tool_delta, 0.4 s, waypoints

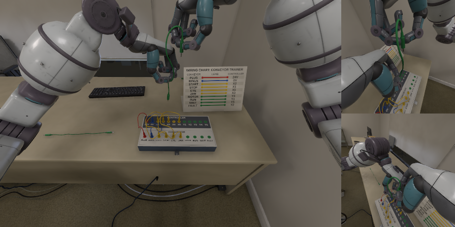R 31 125 388, -29 94 -19, -65 -5 76, 0, tips 24 43 132, 27 69 135, 9 55 79. L -6 238 398, 28 93 -26, -70 1 -71, 0, tips 24 -48 133, 28 -65 135, 9 -56 80. Base. Head 0 45. Camera 628, 0 71 71, 100 0 0

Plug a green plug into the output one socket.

R500500500501500501500t501512495i502489494m500500500 L500500500500499499512t500513500i498485500m499501512 B501500500
